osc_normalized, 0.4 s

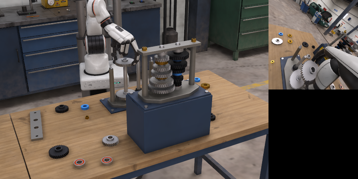R 467 129 1045, 0 -1 -100, 55 83 0, 87, tips 22 13 177, 33 122 178, 9 122 177, -15 61 79, -32 60 72. Base. Camera 2159 -73 1676, -90 13 -43, 16 99 -2

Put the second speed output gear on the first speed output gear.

[0.002, -0.004, -0.055, 0.000, 0.000, 0.000, -0.06, 0.000, 0.000, 0.000, 0.000, 0.000, 0.000, 0.000, 0.000, 0.000, 0.000, 0.000, 0.000, 0.000, 0.000, 0.000, 0.000, 0.000, 0.000]
